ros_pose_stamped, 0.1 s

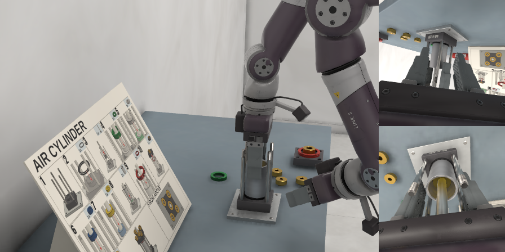R 483 -8 95, 0 0 -100, -15 99 0, 59. L 367 73 88, 66 -48 -57, 59 81 0, 42. Base. Camera 173 1162 633, 34 -87 -35, -93 -37 1
right_pose: {position: {x: 0.4833, y: -0.0084, z: 0.0954}, orientation: {x: 0.077, y: -0.997, z: 0.000, w: 0.000}}
right_gripper: {position: 0.0590}
left_pose: {position: {x: 0.3667, y: 0.0728, z: 0.0882}, orientation: {x: 0.274, y: 0.843, z: -0.144, w: 0.439}}
left_gripper: {position: 0.0416}
base: {forward: 0.0000, left: 0.0000, turn_left: 0.000}

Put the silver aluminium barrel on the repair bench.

right_pose: {position: {x: 0.4831, y: -0.0085, z: 0.0955}, orientation: {x: 0.077, y: -0.997, z: 0.000, w: 0.000}}
right_gripper: {position: 0.0190}
left_pose: {position: {x: 0.3669, y: 0.0728, z: 0.0881}, orientation: {x: 0.274, y: 0.843, z: -0.145, w: 0.439}}
